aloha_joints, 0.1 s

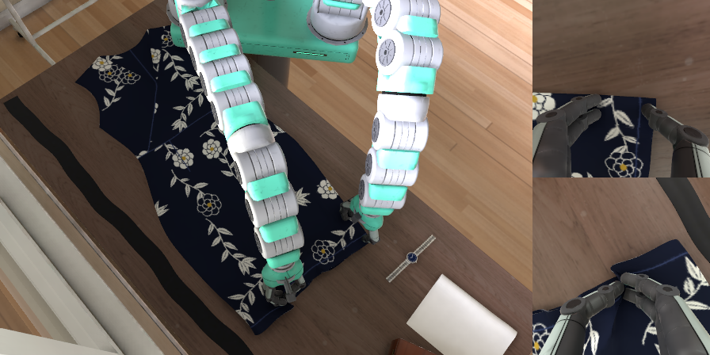R joints -15 27 -5 3 0 22 93, 866 135 791, 31 13 -94, 39 -92 0, 0, tips 0 -5 142, 12 7 145, -12 8 144. L joints -5 16 13 19 -21 18 -146, 665 306 778, -1 -2 -100, 80 61 -2, 55, tips 0 37 145, 12 -35 147, -12 -36 147. Camera 1065 95 1878, -42 -3 -91, -11 99 2
[-0.086, 0.281, 0.233, 0.336, -0.358, 0.316, -2.544, 0.44, 0.000, 0.037, 0.145, 0.012, -0.035, 0.147, -0.012, -0.036, 0.147, -0.269, 0.474, -0.094, 0.048, 0.008, 0.392, 1.622, 0.00, 0.000, -0.005, 0.142, 0.012, 0.007, 0.145, -0.012, 0.008, 0.144]

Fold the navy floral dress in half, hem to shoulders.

[-0.087, 0.283, 0.233, 0.334, -0.358, 0.318, -2.546, 0.36, 0.000, 0.032, 0.146, 0.012, -0.031, 0.147, -0.012, -0.031, 0.146, -0.269, 0.474, -0.094, 0.048, 0.008, 0.393, 1.622, 0.18, 0.000, -0.027, 0.145, 0.012, 0.029, 0.147, -0.012, 0.029, 0.147]
